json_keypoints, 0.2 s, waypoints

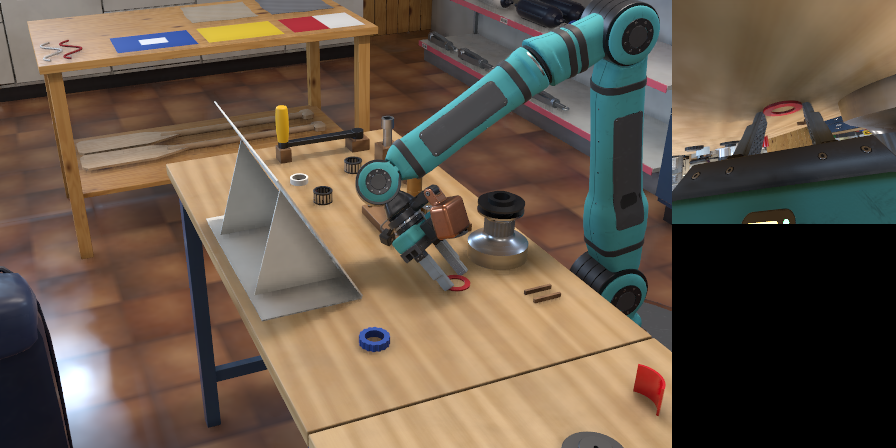R 488 211 836, -55 48 -68, -66 -75 0, 51. Camera 884 1492 1648, -12 -88 -47, -99 14 -2
{"arm": {"points": [554.9, 153.4, 917.1, 511.7, 237.8, 835.5, 465.1, 184.2, 835.7]}}

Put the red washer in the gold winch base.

{"arm": {"points": [554.8, 153.4, 932.7, 509.1, 234.2, 850.7, 468.7, 188.2, 850.8]}}
